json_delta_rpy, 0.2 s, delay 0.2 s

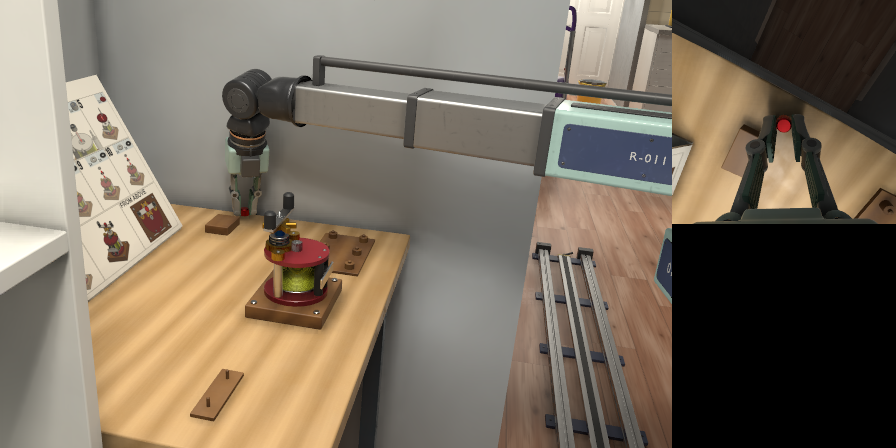R 832 -324 29, 9 -23 -97, -92 -38 0, 17. Base. Camera 557 847 466, 8 -93 -36, -99 -10 4

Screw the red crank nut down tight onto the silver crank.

{"arm": {"position": {"x": -13.8, "y": 30.1, "z": 31.6}, "rotation": {"roll": 1.8, "pitch": 2.4, "yaw": 15.4}, "grip": 0.10}}
